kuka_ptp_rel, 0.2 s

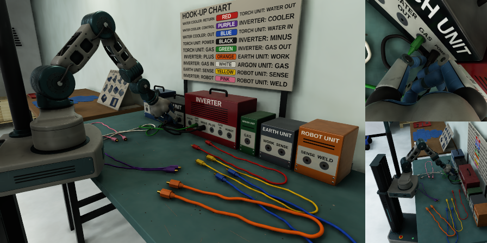R joints -94 71 38 116 5 -15 96, 540 342 57, 64 18 -74, 28 -96 1, 10, tips 0 -11 159, -12 0 127, 0 17 156, 24 0 97. Torso joints 595. Base. Camera 138 -742 391, 37 88 -28, 92 -39 -2

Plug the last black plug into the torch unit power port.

PTP_REL {A1 -0.07, A2 0.09, A3 -0.14, A4 0.15, A5 -0.01, A6 -0.06, A7 -0.01}
GRIP(21.6)
SET_thumb({thumb_x 0.0, thumb_y -2.0, thumb_z -3.3})
SET_middle({middle_x 0.0, middle_y 3.9, middle_z 0.0})
